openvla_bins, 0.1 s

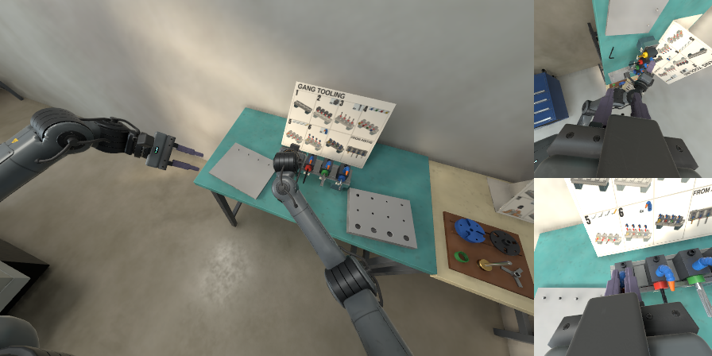R 118 -107 741, 28 -29 91, 93 33 -18, 11. L -216 -51 548, 81 25 52, 30 -95 -1, 34. Base. Head 15 60. Camera 1592, 0 -51 -86

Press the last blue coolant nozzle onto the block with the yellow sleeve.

128 129 130 128 128 128 0 128 128 128 128 128 128 91 128 128 128 128 128
